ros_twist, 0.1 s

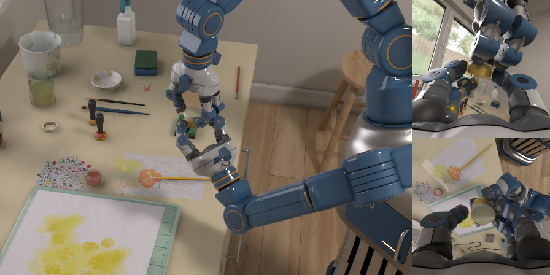R 470 -319 276, 4 0 -100, -32 95 -1, 38, tips 0 -31 116, 15 30 117, -15 29 117. L 466 -313 237, 5 -80 60, -97 11 23, 24, tips 0 25 115, 17 -28 118, -15 -17 115. Camera 1175 610 1142, -49 -61 -63, -80 60 5

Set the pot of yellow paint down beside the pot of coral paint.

right_twist: {linear: {x: 0.000, y: 0.000, z: 0.000}, angular: {x: 0.00, y: 0.00, z: 0.00}}
right_gripper: {position: 0.030}
right_thumb: {thumb_x: 0.000, thumb_y: 0.026, thumb_z: 0.000}
right_index: {index_x: 0.000, index_y: -0.020, index_z: 0.000}
right_middle: {middle_x: 0.000, middle_y: -0.025, middle_z: 0.000}
left_twist: {linear: {x: 0.000, y: 0.000, z: 0.000}, angular: {x: 0.00, y: 0.00, z: 0.00}}
left_gripper: {position: 0.010}
left_thumb: {thumb_x: 0.000, thumb_y: 0.000, thumb_z: 0.000}
left_index: {index_x: 0.000, index_y: 0.000, index_z: 0.000}
left_middle: {middle_x: 0.000, middle_y: 0.000, middle_z: 0.000}
